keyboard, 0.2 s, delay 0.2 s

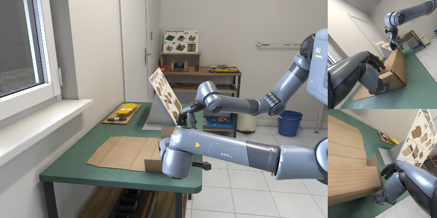R 104 440 1113, 1 100 -1, -64 1 77, 60, tips 17 8 123, 27 85 125, 6 85 124, -16 85 121. L 24 424 801, -8 80 59, 10 60 -79, 43, tips 17 -17 123, 26 -76 125, 6 -77 125, -15 -78 121. Base. Camera 489, 0 29 96, 100 1 0

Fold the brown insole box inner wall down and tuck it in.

R> a4 r1 s9 x1 L> d1 w4 i1 q1 x2
